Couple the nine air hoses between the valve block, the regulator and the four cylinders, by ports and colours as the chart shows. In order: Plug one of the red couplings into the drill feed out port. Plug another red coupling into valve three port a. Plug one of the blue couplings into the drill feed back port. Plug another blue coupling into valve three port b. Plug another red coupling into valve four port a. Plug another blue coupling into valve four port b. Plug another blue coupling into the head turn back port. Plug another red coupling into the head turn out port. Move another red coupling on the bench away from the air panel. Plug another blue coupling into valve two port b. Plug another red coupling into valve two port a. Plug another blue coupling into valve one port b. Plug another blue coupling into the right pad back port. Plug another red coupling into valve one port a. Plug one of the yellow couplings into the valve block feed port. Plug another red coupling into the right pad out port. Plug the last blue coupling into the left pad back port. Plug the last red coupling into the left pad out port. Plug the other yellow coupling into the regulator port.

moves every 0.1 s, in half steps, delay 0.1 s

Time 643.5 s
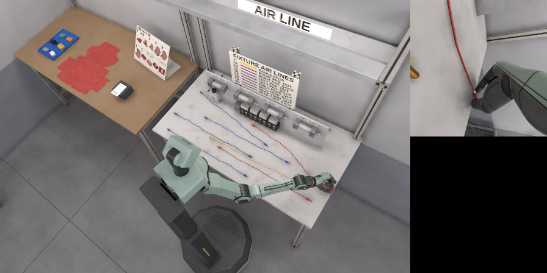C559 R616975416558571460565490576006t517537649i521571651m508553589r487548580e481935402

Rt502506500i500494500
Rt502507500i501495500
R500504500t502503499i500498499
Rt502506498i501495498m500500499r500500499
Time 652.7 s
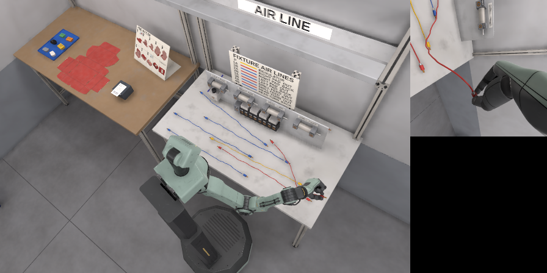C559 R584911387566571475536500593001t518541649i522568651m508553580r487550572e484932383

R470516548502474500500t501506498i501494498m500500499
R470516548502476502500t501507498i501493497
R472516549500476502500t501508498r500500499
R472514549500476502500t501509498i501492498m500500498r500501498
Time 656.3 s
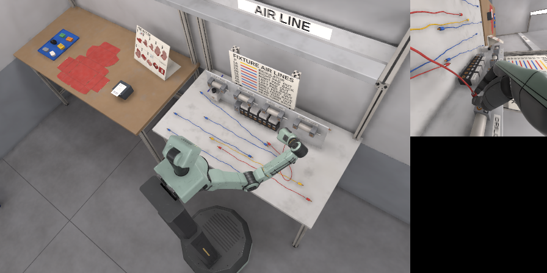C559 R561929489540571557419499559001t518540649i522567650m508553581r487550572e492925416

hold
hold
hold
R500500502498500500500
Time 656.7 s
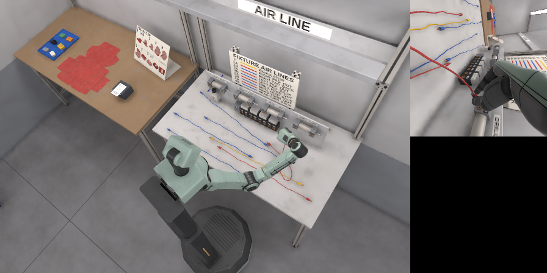C559 R561929489540571557419499559001t518540649i522567650m508553582r487549573e492925416

R503498506498502500500
R506498511498502500500
R508498513498502502500
R511498516496504503500
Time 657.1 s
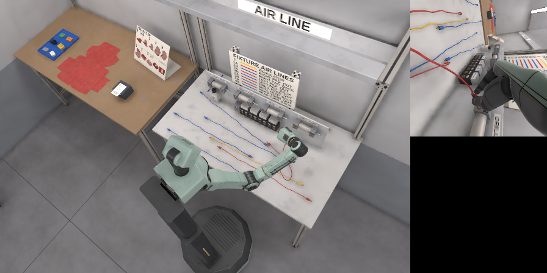C559 R561929490541572556420499560001t518540649i522567650m508553582r487549573e493923417

R511498518496504503500
R509500519496504503500
R509498517496504503500
R509498517
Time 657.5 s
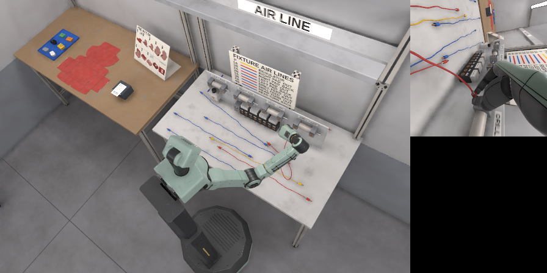C559 R564929494540575552422499562001t518540649i522567650m508553582r487549573e496921420

R509500515498502500500
R508500511498504500500
R505498507
hold
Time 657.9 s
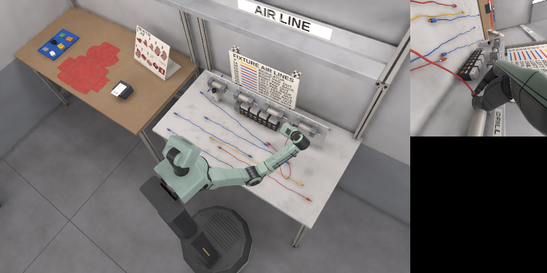C559 R566929497541576550423499564001t518540649i522567650m508553582r487549573e497919422

R500498500500500500500
hold
hold
hold
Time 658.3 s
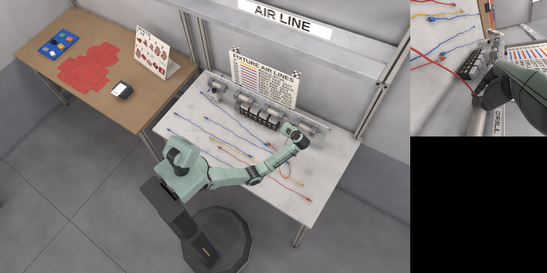C559 R566929497541576550423499564001t518540649i522567650m508553582r487549573e497919422

hold
R498500502
R501500504
R503500506
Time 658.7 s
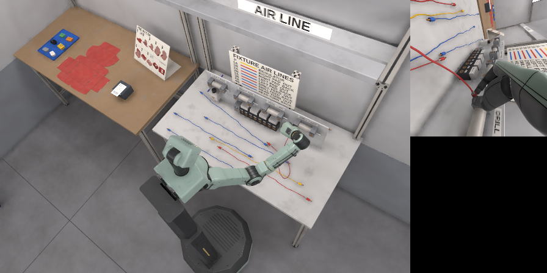C559 R566929497541576550423499564001t518540649i522567650m508553582r487549573e497919422

R503500504
R502500502
R502500502
R503500504
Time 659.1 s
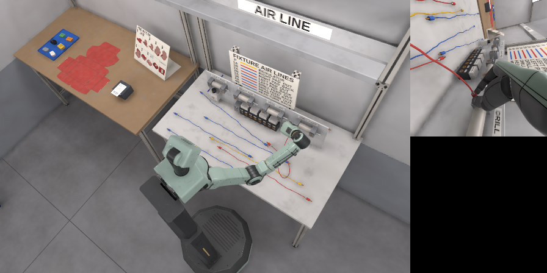C559 R567929498541576550423499564001t518540649i522567650m508553582r487549573e497918423

hold
R503500504
R503500504
Rt501502499
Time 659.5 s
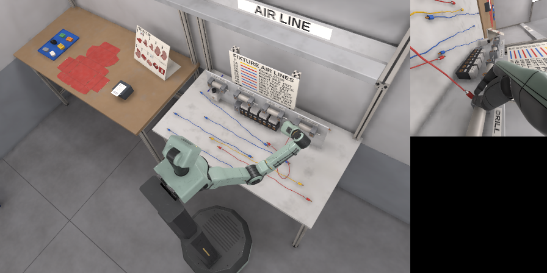C559 R567929499541576550423499564000t519545648i522563649m508553582r487549573e498918423

R500498502t500498501i499504502m499499507r500499507
R500500500t501501501i500501502m499499508
Rt500502501i500498501
Rt500505500
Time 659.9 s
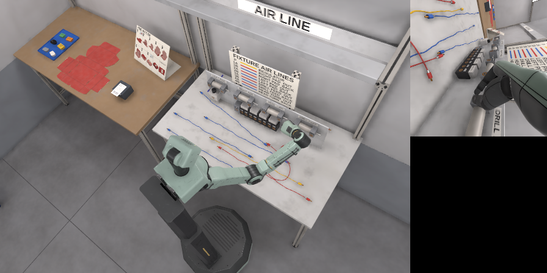C559 R567929499541576550423499564000t519545649i522566651m508552589r487548579e498918423

hold
Rt500505498i501494498m500500498r500500499
Rt501506498i501492498m501499496r500500496
R497498496t501507498i501492498
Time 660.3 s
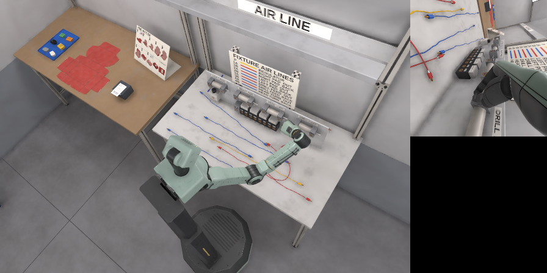C559 R567929499541576550423499564000t519547649i522562650m508552588r487548578e498918423

R492498489t501508498i502492497m500500496r500500496
R484496480502498500500m500500496r500500497
R479496471502496500500m500500496r500500497
R474496464m500500496r500501497
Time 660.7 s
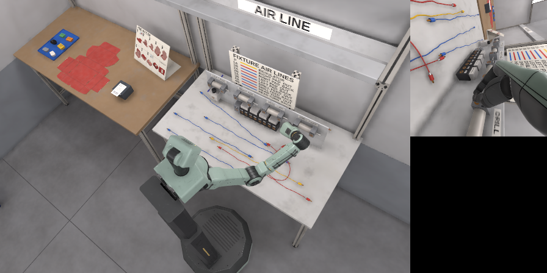C559 R564928495540575552422499563000t519548649i523562650m508551583r487549573e496920421

R471498460502498498500m500500496r500501497
R469500463500504500500m500500496r500501497
R472500468497516505500m500501497r500501497
R475502474495522507500m500501498r500501497
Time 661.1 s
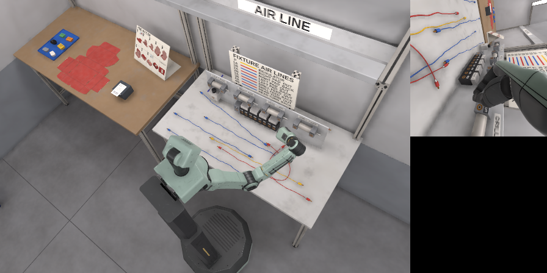C559 R558928487543576549426499567000t520548649i523562650m508552578r487550570e490927416

R478502475495524509500m500502498r500501498
R480504477493526509500r500501499
R480506479493524507500
R481506483495524507500
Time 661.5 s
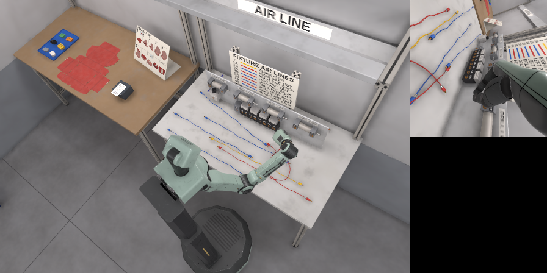C559 R553929481546580537440498580000t520548649i523562650m508554576r487551568e483931414

R481508485495524507500
R483510487495524507500
R486512490495526507500
R489512494495524507500
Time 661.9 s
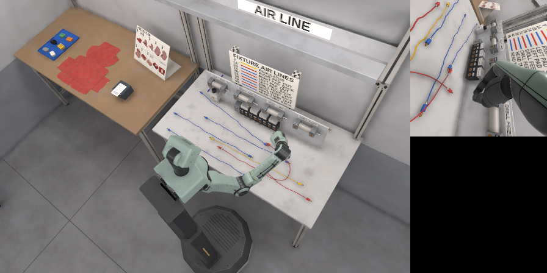C559 R550931477548584525457498590000t520548649i523562650m508554576r487551568e477935413

R491512497495520507500
R494512501497516505500
R498510500496512503500
R500504500498508502500
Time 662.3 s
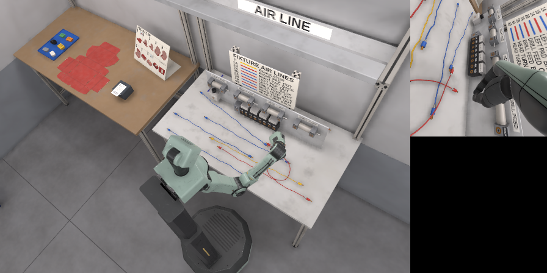C559 R548934477547587516469499595000t520548649i523562650m508554576r487551568e474937413

hold
R500500500
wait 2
Rt501505499i500495499
Rt500491502i498512503m500500502
Rt500476504i497531504m500499506r500499503
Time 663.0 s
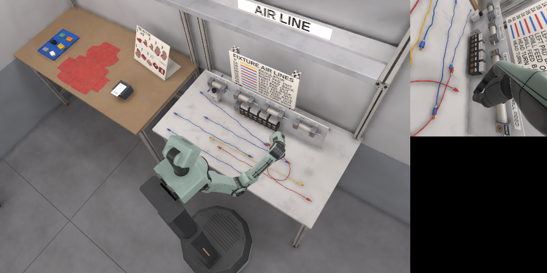C559 R548934477547587516470499595000t519548649i523565651m508554576r487551568e474937414

Rt497451501i497555499m500499510r500499506
Rt501456499m500499510r500499506
Rt502468496m500498505r500499507
Rt501481496i500512497m500500504r500499506
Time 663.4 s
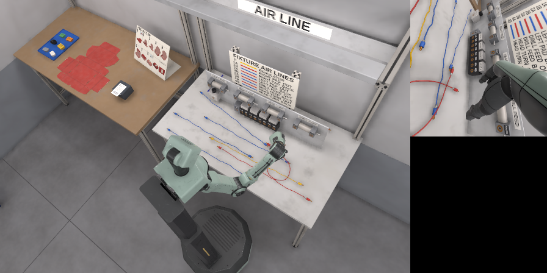C559 R548934477547587516470499595068t520498650i519618650m508552587r487550575e474937414

Rt500489497i500507498r500499505
hold
hold
Rt500501500i500499500
R500502500500504502500t500509501i500496501
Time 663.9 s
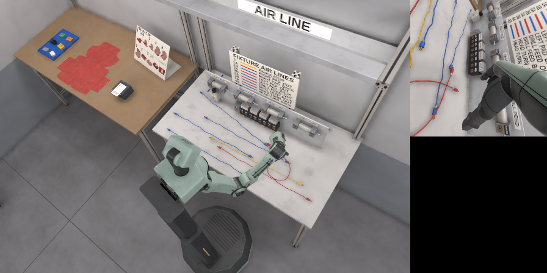C559 R548934477547587516470499595082t520487647i519625648m508552590r487549580e474937414

R500504502501508506500t500512501i500493501
R501506504502514510500t500513501i500491501
R501506504502518514500t500511500i500490500
R501508504503522516500t500511500i500490500
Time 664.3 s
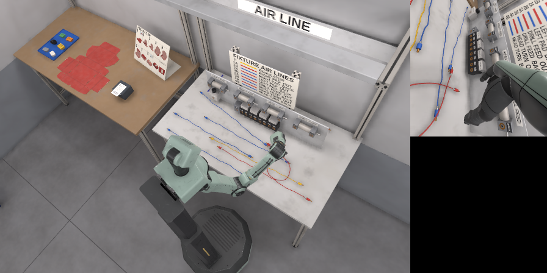C559 R548935477543589513478496598064t520501649i520615650m508552590r487549580e474937414

R503510504503524518500t500510498i500490500
R503512504503526518500t500510491i500490497
R503510504503526518500t501511484i500490492
R503510506503526520500t502509483i501490487
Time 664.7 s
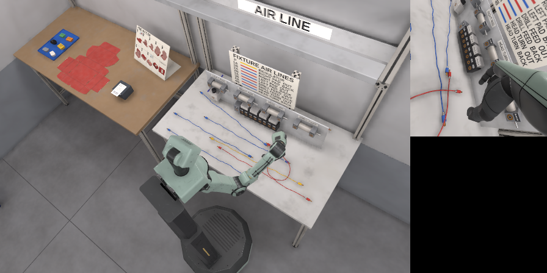C559 R548938477532594508498493600042t520515643i520601648m508552590r487549580e473937415

R503510506503526520500t502508489i502491484
R503512504503524518500t501508495i502491489
R503512504503524518500t500509499i502491495
R503510504503526518500t500505499i501490499
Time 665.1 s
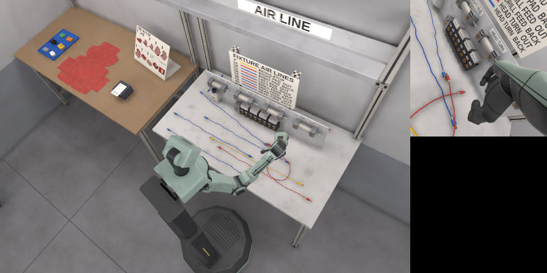C559 R548941478519598505519491598024t522527629i522588631m508552590r487549580e474936415

R501510504503526518500t500505500i501495500
R501512504503526518500t500501500i500495500
R503512504503526520500i500497500
R503512504503524520500t500501500
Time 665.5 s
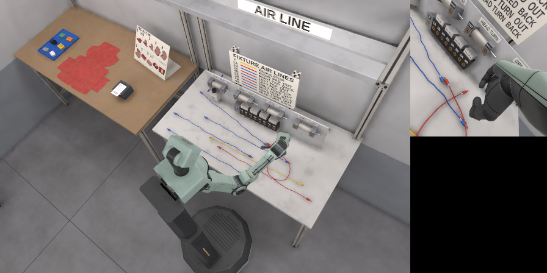C559 R548943479505600505539493592015t522532629i523579631m508552590r487549580e474936416

R504512501503524518500
R502512502503524516500t500501499i500498499m500500499r500500499
R500508502502520514500t500501500i500500499m499500500r500499500
R500506502502514510500t500502500i500501500
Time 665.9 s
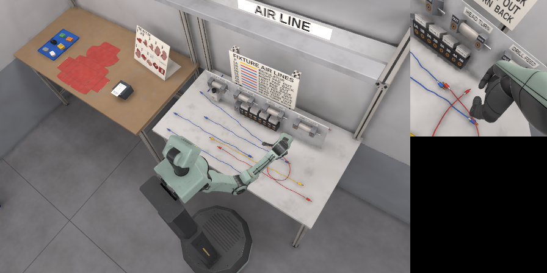C559 R548946480492599508556498583013t522533628i523577630m508552589r487549579e474936416

R502504500501510506500m500500501r500500501
R500504500501506504500t500501500
hold
hold
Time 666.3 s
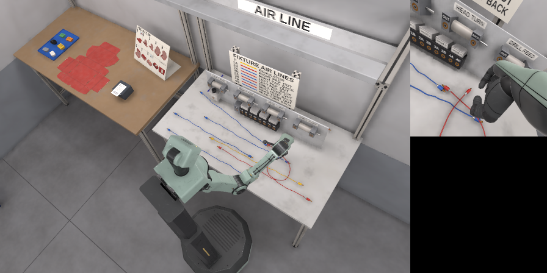C559 R548947480488599510562500579012t522535629i523579630m508552590r487548580e474936416

hold
R500500502500504500500
R500504502502510502500
R501508504504518501500
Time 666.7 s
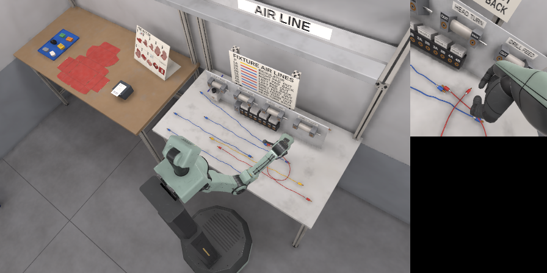C559 R548947480488599511564500577012t522535629i523579630m508552590r487548580e473936416

R501510506504524501500
R499512506507528503500
R499514508509532503500
R502514510507534503500
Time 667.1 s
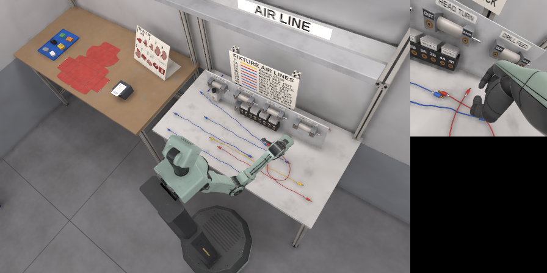C559 R548950482489598518579498561012t522535629i523579631m508552590r487548580e468939415

R501516508507534503500
R501516508508534501500
R499516508506534501500
R500514510507534503500
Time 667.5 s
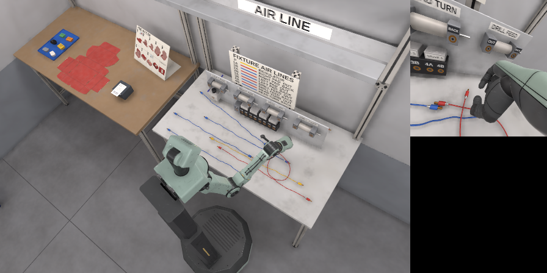C559 R548953485493596526592497538012t522535629i523579631m508552590r487548580e463941415

R501516508509534503500
R501518508507534503500
R503516508507534503500
R501516508507534503500
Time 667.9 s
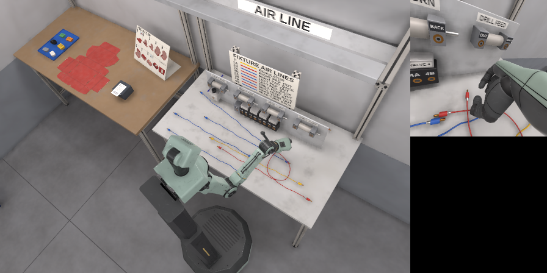C559 R549957487498595532599498512012t522535629i523579631m508552590r487548580e459942415

R501516508507534503500
R503516508506534501500
R503518508506534501500
R503518508506534499500
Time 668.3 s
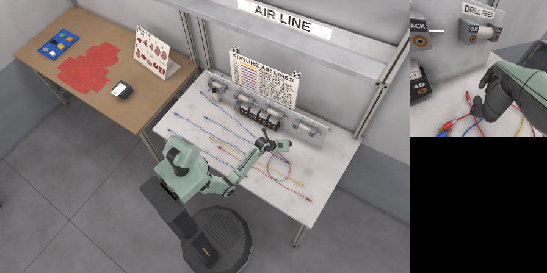C559 R550960489506593537599500485012t522535629i523579631m508552590r487548580e456942417

R504516510506534497500
R501516508506534497500
R501516508505534495500
R504518510503534495500
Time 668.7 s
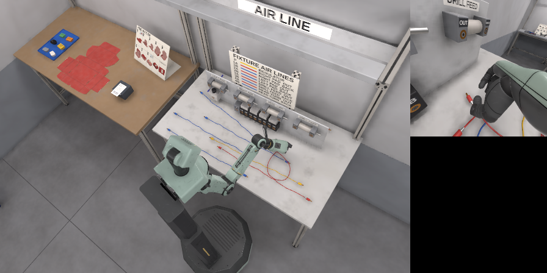C559 R551964491518591538592498460012t522535629i523579631m508552590r487548580e455942419

R504520510504534497500
R504518510506534497500
R504518510506534497500
R504518510504534497500
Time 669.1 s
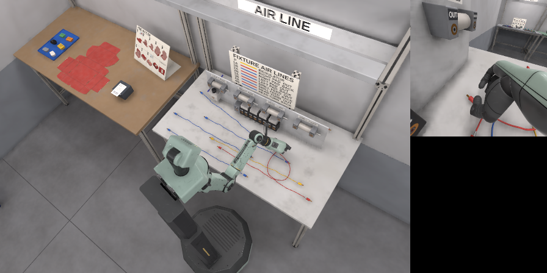C559 R553968493530589535578499437012t522535629i523579631m508552590r487548580e456940425

R504518510504534497500
R504516510504530497500
R503514508504526497500
R501510506502520500500
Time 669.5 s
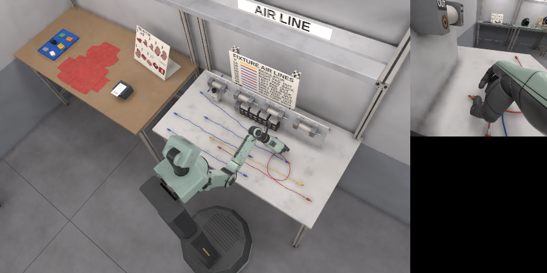C559 R554972494540587530561499421012t522535629i523579631m508552590r487548580e458937431

R501506504502514500500
hold
R500502500
hold
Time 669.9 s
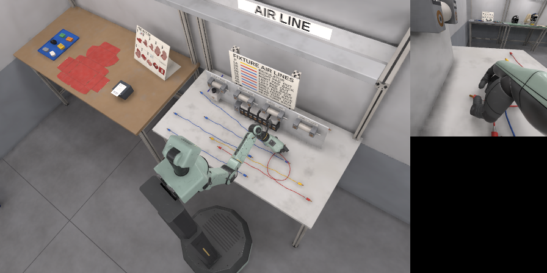C559 R554973495542586528556500417012t522535629i523579631m508552590r487548580e459936433

hold
R500502500
R500506502
R500510500
R502514500
R500516500
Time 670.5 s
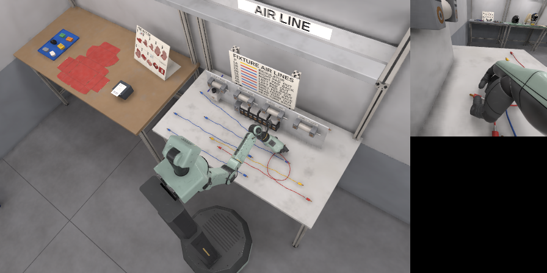C559 R554974495542586528556500417012t522535629i523579631m508552590r487548580e459936433

R500516502
R500514502
R500512500
R500510500
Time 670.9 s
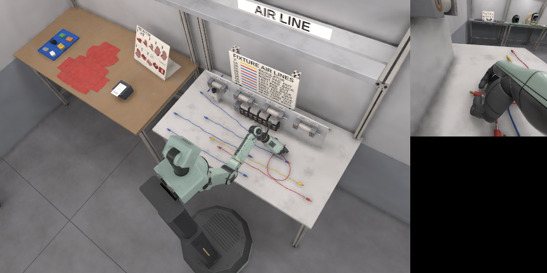C559 R554978495542586528556500417012t522535629i523579631m508552590r487548580e459936433

R500508500
hold
hold
hold
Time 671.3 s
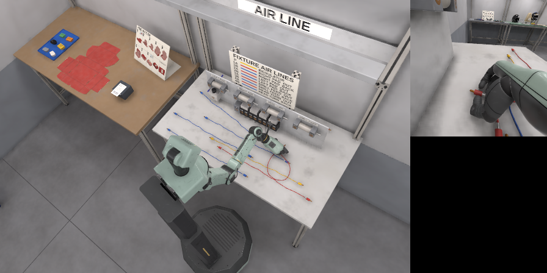C559 R554979495542586528556500417012t522535629i523579631m508552590r487548580e459936433

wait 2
R502502500
hold
R500502500
R500502500
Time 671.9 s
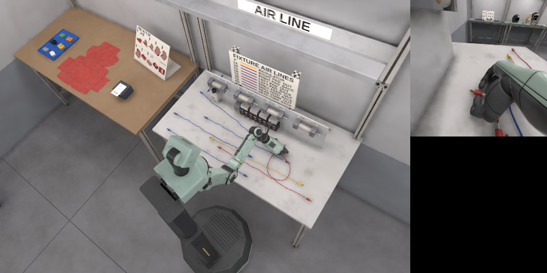C559 R555980495542586528556500417012t522535629i523579631m508552590r487548580e459936433

R500504500
hold
R500502500
R500504500
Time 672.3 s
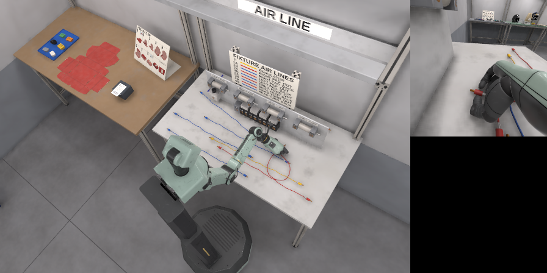C559 R555980495542586528556500417012t522535629i523579631m508552590r487548580e459936434

hold
hold
R500502500r500500499
hold
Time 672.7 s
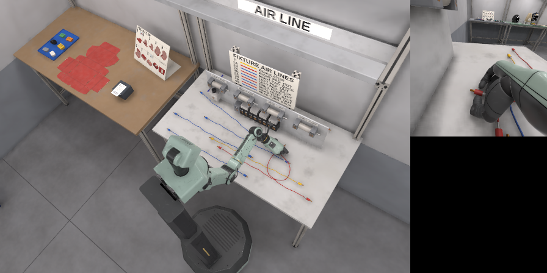C559 R555980495542586528556500417012t522535629i523579631m508552590r487548580e459936434

hold
hold
Rt500502500i500498500
Rt500504500i500495500
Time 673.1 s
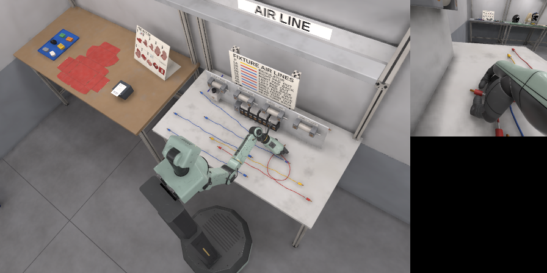C559 R555980495542586528556500417011t522535629i523578631m508552590r486549579e459936434

Rt500504500
Rt500503500i501495500
Ri501495500
Rt500501500i501495500
